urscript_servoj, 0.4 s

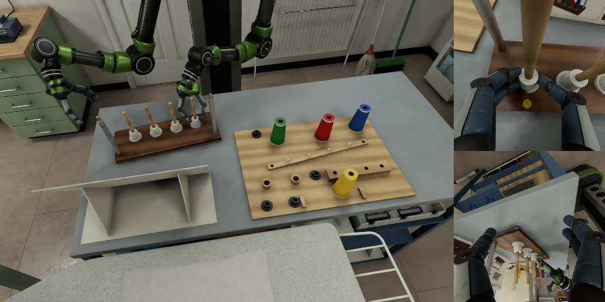R joints 70 21 103 46 -104 159, 345 -602 96, 14 39 -91, -94 33 0, 110, tips 0 -65 146, 12 62 147, -12 63 147. L joints -59 6 106 -11 -56 133, 452 -200 53, 72 2 -69, 1 -100 -1, 23, tips 0 20 145, 12 -21 147, -12 -21 146. Torso joints 598. Base. Camera 1207 -209 813, -59 10 -80, 21 98 -4
servoj([1.2135, 0.3590, 1.7973, 0.8074, -1.8139, 2.7709]) # right
rq_move(32) # right
set_thumb([0.000, -0.065, 0.146]) # right
set_index([0.012, 0.062, 0.147]) # right
set_middle([-0.012, 0.063, 0.147]) # right
servoj([-1.0346, 0.1104, 1.8579, -0.1907, -0.9809, 2.3256]) # left
rq_move(208) # left
set_thumb([0.000, 0.020, 0.145]) # left
set_index([0.012, -0.021, 0.147]) # left
set_middle([-0.012, -0.021, 0.146]) # left
set_torso([0.598])
set_base([0.000, 0.000, 0.0000])

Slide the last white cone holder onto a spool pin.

servoj([1.2135, 0.3591, 1.7983, 0.8077, -1.8143, 2.7715]) # right
set_index([0.012, 0.063, 0.147]) # right
servoj([-1.0327, 0.1088, 1.8536, -0.1877, -0.9775, 2.3258]) # left
rq_move(192) # left
set_thumb([0.000, 0.024, 0.146]) # left
set_index([0.012, -0.026, 0.147]) # left
set_middle([-0.012, -0.025, 0.146]) # left
set_base([0.000, 0.000, 0.0002])
